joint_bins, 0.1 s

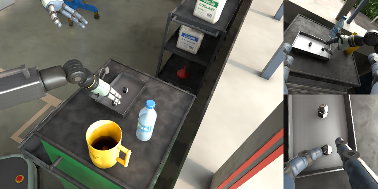R joints -9 94 187 3 -60 52, 781 -35 1018, 55 14 -82, 64 -70 30, 25, tips 0 -23 142, 12 16 157, -12 23 157. L joints 24 105 132 67 -87 44, 663 201 1226, 51 -77 -37, -64 -63 43, 126, tips 0 75 145, 12 -74 147, -12 -74 147. Torso joints 668. Camera 654 -607 1720, 27 60 -75, 95 -29 10

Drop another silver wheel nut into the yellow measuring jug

128 127 128 128 129 128 52 128 128 128 128 128 128 128 128 128 128 128 128 128 128 128 255 128 128 128 128 128 128 128 128 128 128
